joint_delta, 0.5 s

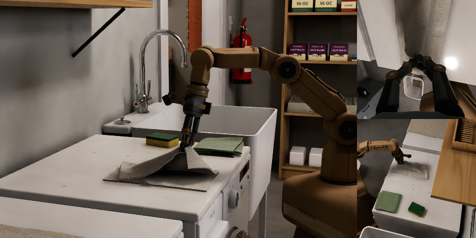R joints 25 39 51 -15 91 79, 471 -135 94, 29 10 -95, -63 -73 -27, 0, tips 0 -8 124, 10 5 124, -10 6 124. Torso joints 335. Camera 1028 967 415, -43 -88 -20, -90 44 -1

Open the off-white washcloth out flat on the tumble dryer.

R702519506624630242500t500515493i500490495m500490495
